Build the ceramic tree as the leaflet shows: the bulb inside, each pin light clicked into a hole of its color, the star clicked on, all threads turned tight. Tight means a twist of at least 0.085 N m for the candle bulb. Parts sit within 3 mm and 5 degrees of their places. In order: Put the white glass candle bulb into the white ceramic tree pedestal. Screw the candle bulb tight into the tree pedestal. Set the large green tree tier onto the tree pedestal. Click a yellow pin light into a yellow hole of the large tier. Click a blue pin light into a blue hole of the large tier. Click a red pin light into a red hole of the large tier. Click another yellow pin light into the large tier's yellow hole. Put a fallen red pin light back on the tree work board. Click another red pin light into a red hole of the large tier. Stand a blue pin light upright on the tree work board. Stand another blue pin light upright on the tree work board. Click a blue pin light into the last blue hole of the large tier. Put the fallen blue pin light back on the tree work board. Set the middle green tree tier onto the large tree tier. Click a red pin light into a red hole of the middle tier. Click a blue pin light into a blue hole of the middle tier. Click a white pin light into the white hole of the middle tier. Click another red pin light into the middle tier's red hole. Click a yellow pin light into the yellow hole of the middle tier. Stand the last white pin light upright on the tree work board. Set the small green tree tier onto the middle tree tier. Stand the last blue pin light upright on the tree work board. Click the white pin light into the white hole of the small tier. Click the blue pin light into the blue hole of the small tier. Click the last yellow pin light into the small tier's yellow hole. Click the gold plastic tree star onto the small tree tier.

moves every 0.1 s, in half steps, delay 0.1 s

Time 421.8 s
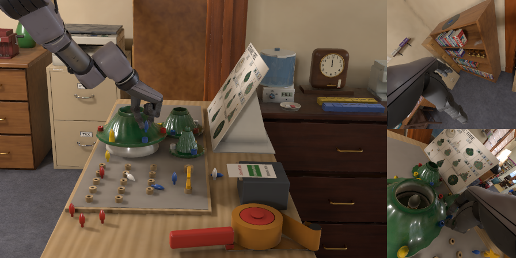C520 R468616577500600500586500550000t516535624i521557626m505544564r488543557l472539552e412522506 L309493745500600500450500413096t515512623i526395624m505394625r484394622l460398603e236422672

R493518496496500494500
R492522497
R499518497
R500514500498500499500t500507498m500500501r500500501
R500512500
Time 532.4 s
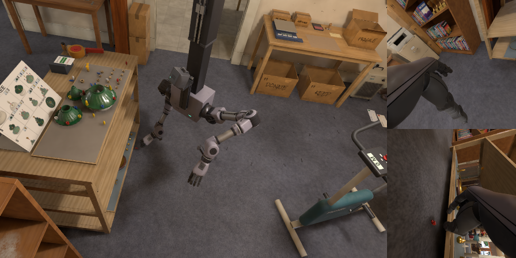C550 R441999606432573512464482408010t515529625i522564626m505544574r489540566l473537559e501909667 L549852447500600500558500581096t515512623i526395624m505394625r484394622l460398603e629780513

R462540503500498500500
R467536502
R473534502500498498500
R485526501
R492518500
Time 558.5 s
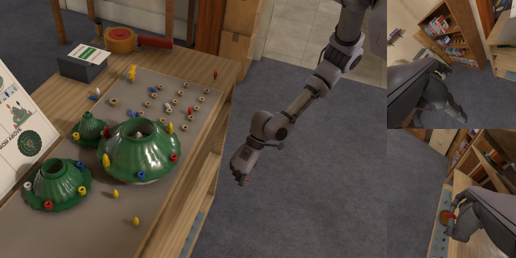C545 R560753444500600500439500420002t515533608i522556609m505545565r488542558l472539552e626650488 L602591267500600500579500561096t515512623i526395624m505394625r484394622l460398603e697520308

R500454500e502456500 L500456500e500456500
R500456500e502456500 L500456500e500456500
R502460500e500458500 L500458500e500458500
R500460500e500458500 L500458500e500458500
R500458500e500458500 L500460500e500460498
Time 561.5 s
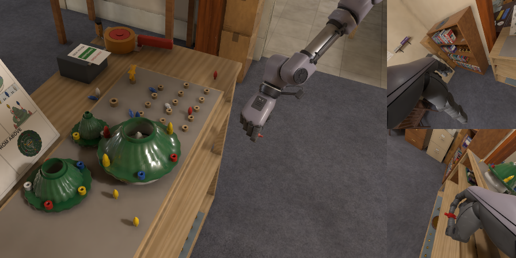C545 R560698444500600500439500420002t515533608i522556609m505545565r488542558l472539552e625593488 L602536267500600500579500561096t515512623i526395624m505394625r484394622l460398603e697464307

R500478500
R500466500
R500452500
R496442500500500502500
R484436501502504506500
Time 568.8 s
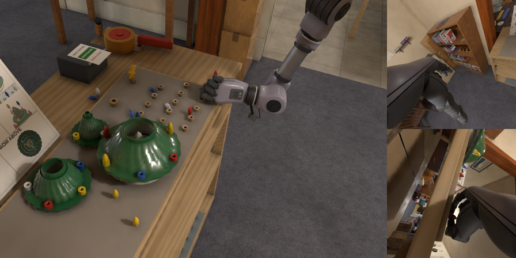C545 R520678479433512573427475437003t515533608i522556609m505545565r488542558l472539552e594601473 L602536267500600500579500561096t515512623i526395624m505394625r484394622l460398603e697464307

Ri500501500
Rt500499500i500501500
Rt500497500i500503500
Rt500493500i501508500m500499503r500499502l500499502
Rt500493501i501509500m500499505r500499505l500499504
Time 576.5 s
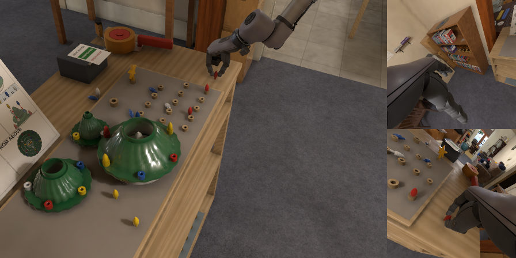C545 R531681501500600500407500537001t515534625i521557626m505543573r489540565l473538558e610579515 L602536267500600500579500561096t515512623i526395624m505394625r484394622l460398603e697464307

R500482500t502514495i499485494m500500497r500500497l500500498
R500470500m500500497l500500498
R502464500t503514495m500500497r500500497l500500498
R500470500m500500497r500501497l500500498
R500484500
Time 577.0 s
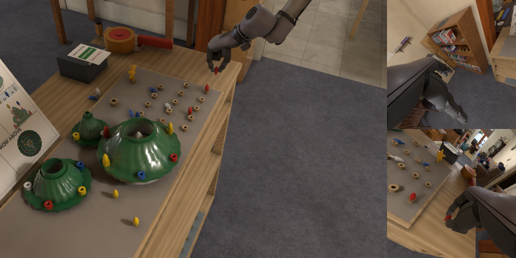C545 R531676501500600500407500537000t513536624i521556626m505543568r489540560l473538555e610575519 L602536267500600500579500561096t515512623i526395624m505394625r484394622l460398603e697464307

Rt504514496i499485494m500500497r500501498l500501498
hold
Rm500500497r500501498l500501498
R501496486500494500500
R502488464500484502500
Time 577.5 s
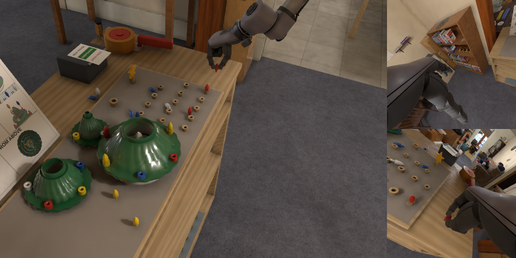C545 R531674501500600500407500537000t514535624i521556626m505543564r488541557l473539552e610574520 L602536267500600500579500561096t515512623i526395624m505394625r484394622l460398603e697464307

R503484438500474502500m500502499r500501499l500501499
R499484418500462500500
R494484396500452498500
R487480377498442500500
R483478369498440500500
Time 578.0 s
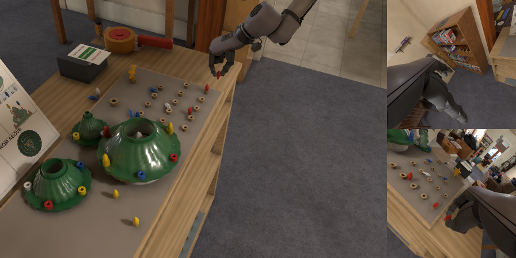C545 R531670484500600500401500511000t514535624i521556626m505545563r488543555l472540551e614577516 L602536267500600500579500561096t515512623i526395624m505394625r484394622l460398603e697464307

R479478369500438500500
R475478371500438500500
R471476369498436500500
R463478374500436500500
R453478372500436498500
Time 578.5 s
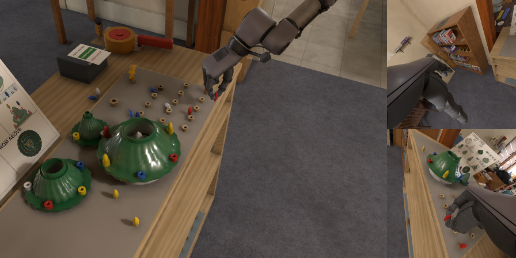C545 R524664446499600500412499452000t514535624i521556626m505545563r488543555l472540551e610592497 L602536267500600500579500561096t515512623i526395624m505394625r484394622l460398603e697464307

R447480375500436498500
R441482377500436498500
R439486383500438498500
R435486383498440498500
R436484391498442498500t505514495l500501500
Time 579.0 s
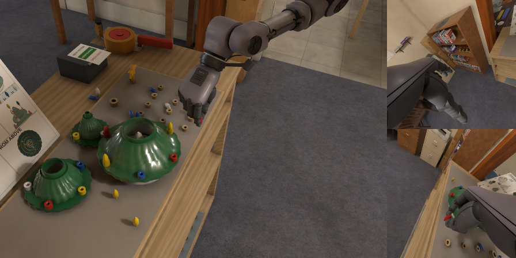C545 R510660414500600500451500413000t514535624i521556626m505545563r488543555l472540551e587601473 L602536267500600500579500561096t515512623i526395624m505394625r484394622l460398603e697464307

R441484411500450500500
R452490435500462500500
R463502452500474500500
R474508471500484500500
R489506489
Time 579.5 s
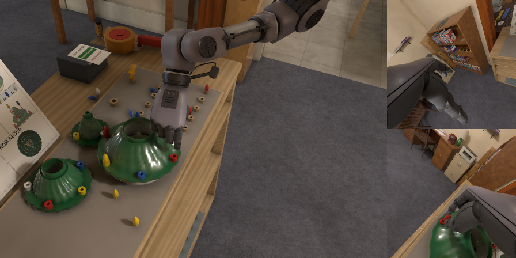C545 R498658396500600500484500401001t516535624i521557626m505545563r488543555l472541551e570599456 L602536267500600500579500561096t515512623i526395624m505394625r484394622l460398603e697464307

R498502498500498500500
hold
hold
hold
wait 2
R500508502
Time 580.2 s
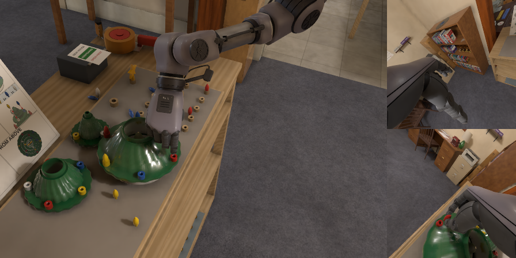C545 R497658394500600500487500401001t516535624i521557626m505545563r488543555l472541551e568598454 L602536267500600500579500561096t515512623i526395624m505394625r484394622l460398603e697464307

R502514506
R502516506t502514495
R500516506
R500514504
R500512502
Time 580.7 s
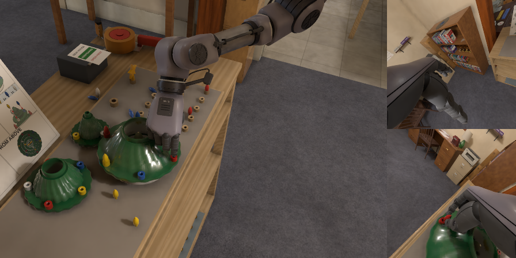C545 R497662395500600500487500401000t515535624i521557626m505545563r488543555l472541551e568598454 L602536267500600500579500561096t515512623i526395624m505394625r484394622l460398603e697464307

R502510500
R500510500
hold
hold
hold
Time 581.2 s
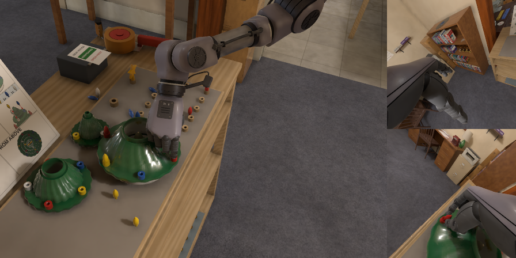C545 R497664395500600499487499401000t515536624i521557626m505545563r488543555l472541551e568598454 L602536267500600500579500561096t515512623i526395624m505394625r484394622l460398603e697464307

R502504502
R502506502
R502508502
R502510502
R504510504
R504512504
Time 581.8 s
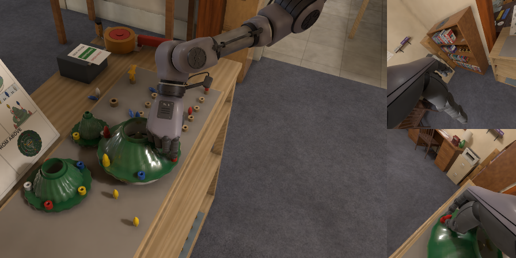C545 R497664395500600499487499401000t515536624i521557626m505545563r488543555l472541551e568598454 L602536267500600500579500561096t515512623i526395624m505394625r484394622l460398603e697464307

hold
R502510502
R502510502
R502510502
R502512502
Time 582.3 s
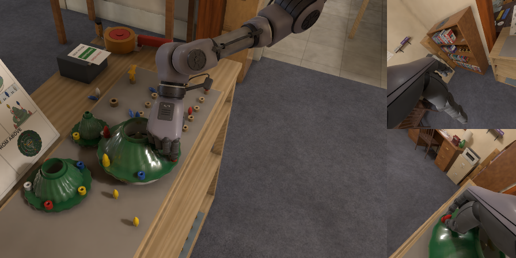C545 R497665395500600499487499401000t515536624i521556626m505545563r488543555l472541551e568598453 L602536267500600500579500561096t515512623i526395624m505394625r484394622l460398603e697464307

hold
hold
hold
R504506504
R502502504
R500500502
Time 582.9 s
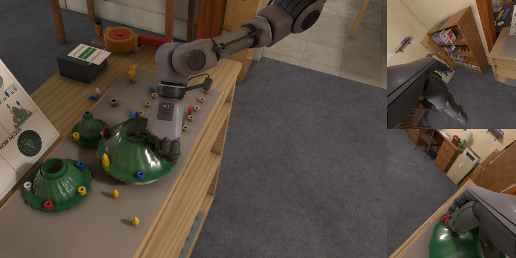C545 R497665395500600499487499401000t515535624i521556626m505545563r488543555l472541551e568598453 L602536267500600500579500561096t515512623i526395624m505394625r484394622l460398603e697464307

L500500500
R500500500
hold
hold
Rt502511497i499488496
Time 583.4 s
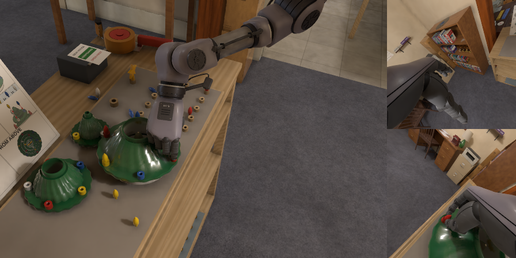C545 R497665395500600499487500401000t515535624i521556626m505545563r488543555l472541551e568598453 L602536267500600500579500561096t515512623i526395624m505394625r484394622l460398603e697464307

Rt501504499i500495499
Rt500499500i500501500
hold
Rt500499500
Ri500501500
Rt500498500i500502500
Rt501494500i501507500m500499503r500499503l500499502
Rm500499506r500498506l500499504
Rt500497500r500497507l500499504
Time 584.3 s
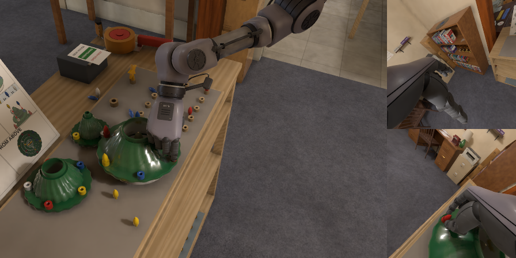C545 R497665395500600500487500401006t515532624i522561626m505545563r488543556l472540551e568598453 L602536267500600500579500561096t515512623i526395624m505394625r484394622l460398603e697464307

Ri500501500m500500506r500498506l500499505
Rm500500505r500499505l500499504
R500498500m500499505l500499504
R500480500l500499503
R500460502
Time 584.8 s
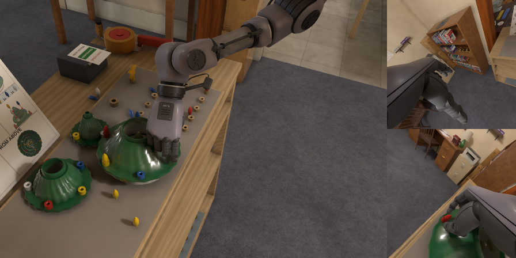C545 R497665395500600500487500401011t515528624i522565626m505544572r489540565l473539558e568598453 L602536267500600500579500561096t515512623i526395624m505394625r484394622l460398603e697464307

R502448504m500500501
R504448506
R504466506
hold
hold
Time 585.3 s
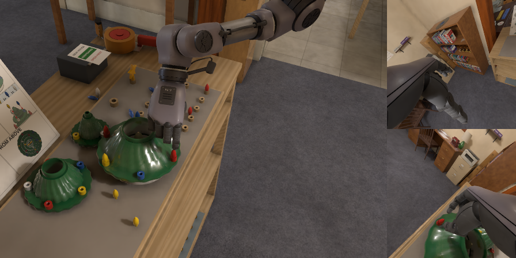C545 R498654396500600500487500401011t515528624i522565626m505543574r489540566l473538560e569598457 L602536267500600500579500561096t515512623i526395624m505394625r484394622l460398603e697464307

hold
B501500500
B506496506
B516489516
B529481528
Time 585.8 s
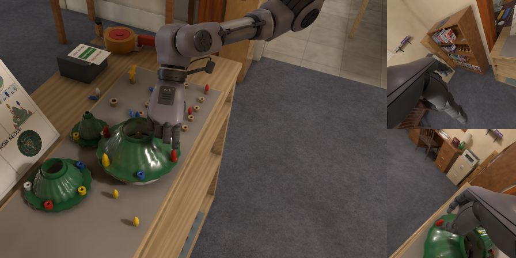C545 R495654393500600500489500401011t515528624i522565626m505543574r489540566l473538560e565598456 L602536266500600500578500563096t515512623i526395624m505394625r484394622l460398603e696464308

B540474538
B548469546
B551466549
B551466549
B547469545
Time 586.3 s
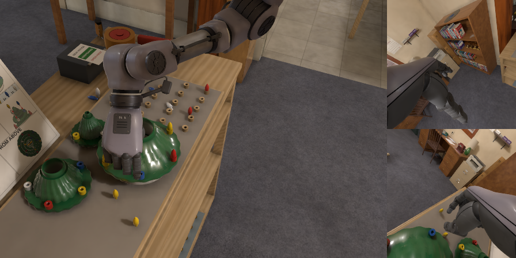C545 R475654370500600500503500400011t515528624i522565626m505543574r489540566l473538560e539598444 L598536260500600500568500573096t515512623i526395624m505394625r484394622l460398603e688465313

B540474539
B530481529
B516489516
hold
hold
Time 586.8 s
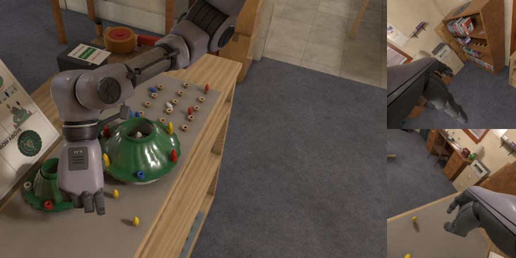C545 R461654351500600500514500401011t515528624i522565626m505543574r489540566l473538560e515598429 L596536254500600500560500580096t515512623i526395624m505394625r484394622l460398603e678464318

hold
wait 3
Rt500499500i500501500
Rt500492502i501510502
Rt500478502i502525502
Rt500466500i503534499
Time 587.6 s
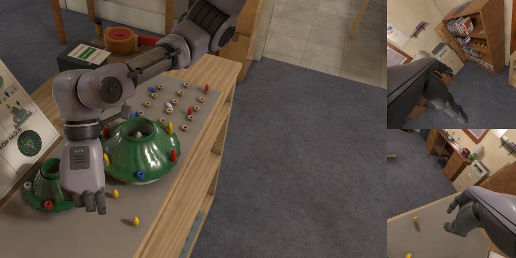C545 R462654352500600500514500401018t515524625i523570627m505543574r489540566l473538560e515598429 L597536255500600500560500580096t515512623i526395624m505394625r484394622l460398603e678464318

Rt501467497i503530497
hold
hold
Rt500497499
hold
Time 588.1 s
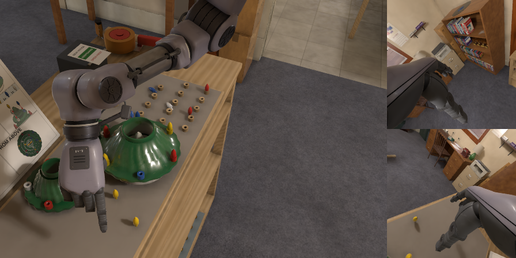C545 R462654352500600500514500401071t515489623i526605625m505543574r489540566l473538560e515598429 L597536255500600500560500580096t515512623i526395624m505394625r484394622l460398603e678464318

hold
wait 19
R493498524500490500500t500507501i500494501
R485496551500476498500t500511501i499490501
R478496579502462496500t500513501i499488501
R479498595502452496500t500512498i499489499
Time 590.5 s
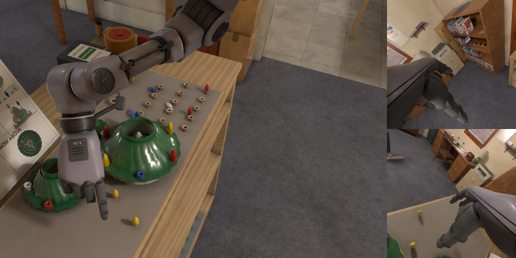C545 R459653361501600500529500404056t515498624i525595626m505543574r489540566l473538560e509596436 L597536255500600500560500580096t515512623i526395624m505394625r484394622l460398603e678464318

R483502617502444494500t500511492i499490494
R487504629504438494500t500511488i499490489
R493502633504434494500t500510486i500490486
R504504636506432494500t500510491i500490490
R513504633506434494500t500510495i499490494
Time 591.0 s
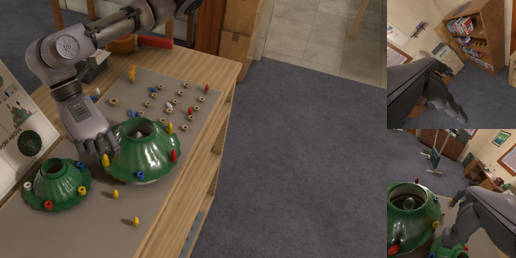C545 R457653389504600504571500429032t516514611i524579613m505543574r489540566l473538560e498589449 L597536255500600500560500580096t515512623i526395624m505394625r484394622l460398603e678464318

R519504629506434496500t500511499i499490499
R525504631508432496500t500506500i500495500
R531506632508432496500i500495500
R543512630508434498500i500496500
R551522623508434498500
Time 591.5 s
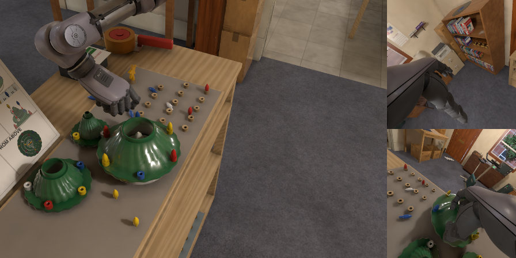C545 R463655423502599510598500481016t516525609i523568610m505543574r489540566l473538560e497584464 L597536255500600500560500580096t515512623i526395624m505394625r484394622l460398603e678464318

R552546603508434500500t500501500
R545570582508436500500t500503500
R531586548506444502500t500501499i500497499l500500499
R515588523506452502500t500503498i500495497m500500498r500501498l500500498
R506574506506464502500t500501500i500500499m500501500r500500501l500499500
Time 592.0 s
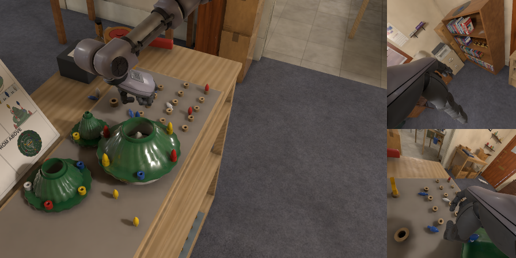C545 R473673445495599515593500538011t516527608i522563609m505543574r489540565l473538559e514593465 L597536255500600500560500580096t515512623i526395624m505394625r484394622l460398603e678464318

R504556500504474502500i500502501m500500501r500500501l500500501
R502532500502486502500m500500501l500500501
R502512500502494502500i500501501
hold
R500500500
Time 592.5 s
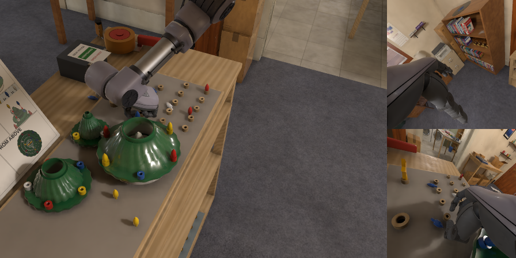C545 R473680445492598516587499549011t516528609i522565610m505544574r489540566l473538560e517596457 L597536255500600500560500580096t515512623i526395624m505394625r484394622l460398603e678464318

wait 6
R502500502
hold
hold
hold
hold
hold
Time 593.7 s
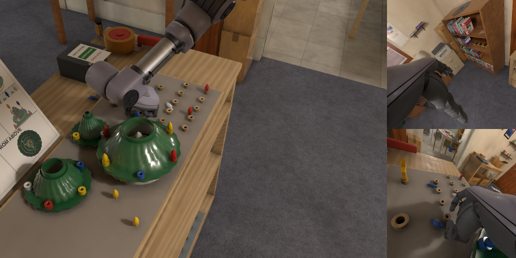C545 R474680445492598516587499549011t516528609i522565610m505544574r489540566l473538560e518597457 L597536255500600500560500580096t515512623i526395624m505394625r484394622l460398603e678464318

hold
R490500503
R480498505
R474498507
R476500507
R478502507
R478504507
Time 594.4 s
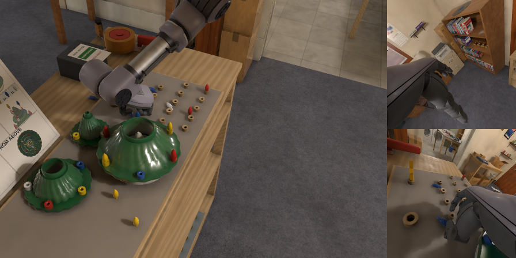C545 R469680447492598516587499549011t516528609i522565610m505544574r489540566l473538560e513596456 L597536255500600500560500580096t515512623i526395624m505394625r484394622l460398603e678464318

R486510503
R494518500
R500520498
R498518498
R500514498
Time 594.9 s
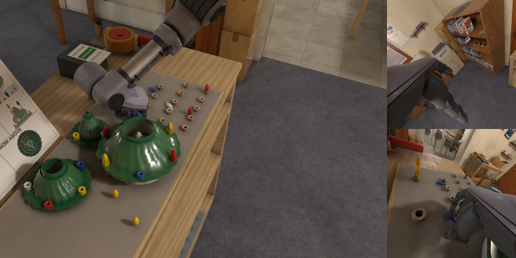C545 R466683447492598516587499548011t516528609i522565610m505544574r489540566l473538560e511596452 L597536255500600500560500580096t515512623i526395624m505394625r484394622l460398603e678464318

R502512498
hold
hold
hold
Rt500504500i500496500
R500502502t500505500i500495500
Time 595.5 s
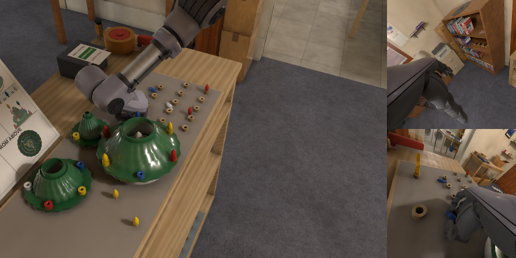C545 R466686447492598516587499549011t516528608i522564610m505544574r489540566l473538560e511596450 L596536255500600500560500580096t515512623i526395624m505394625r484394622l460398603e678464318

Ri500495500
Ri500495500
Rt500502500i500495500
Rt500502500i500495500
Rt500499500i500499499
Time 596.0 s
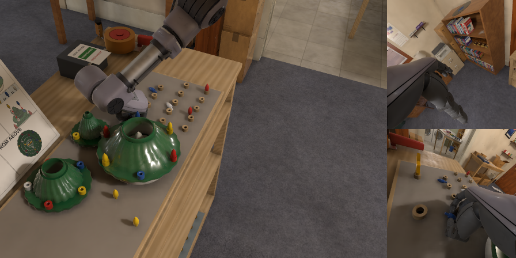C545 R466686447492598516587499549004t516532608i522557610m505544574r489540566l473538560e511596450 L596536255500600500560500580096t515512623i526395624m505394625r484394622l460398603e678464318

Rt500502499i500498498m500500499r500500499l500500499
Rt501503498i500497497m500500497r500500497l500500497
R502500500t501505499i500496498
R502496500m500500497r500500497
R500490500t500504499m500500497r500500497l500500498
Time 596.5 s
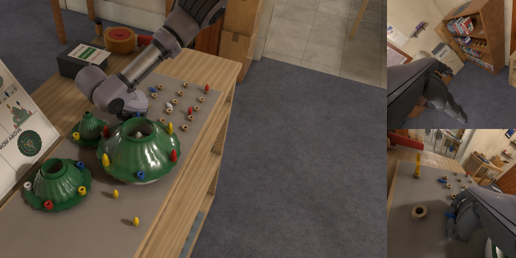C545 R466685447492598516587499549002t516533608i522556609m505544571r489540563l473538557e511596450 L597536255500600500560500580096t515512623i526395624m505394625r484394622l460398603e678464318

R498488500t500502499i500497499m500500497l500500498
R500486500i500498500m500500497r500501498
R500486500t501501500l500501499
R498484502i500498499
R500484502
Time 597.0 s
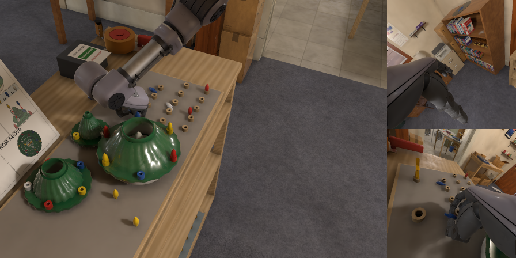C545 R466682447492598516587499549003t515532608i522556610m505544568r488541560l473538555e512596453 L597536255500600500560500580096t515512623i526395624m505394625r484394622l460398603e678464318

R500484500t501503499i500496498
R502484500
R500488500
hold
hold
